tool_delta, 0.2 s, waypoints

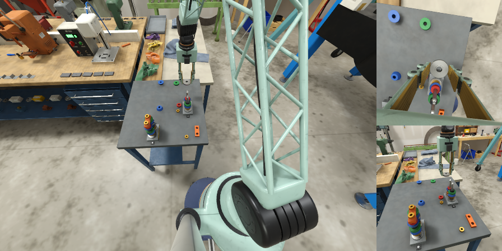R -11 619 759, -1 100 3, 100 0 5, 57. Camera 793, 0 86 51, 100 0 0

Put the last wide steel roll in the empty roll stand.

R455500468500497500491
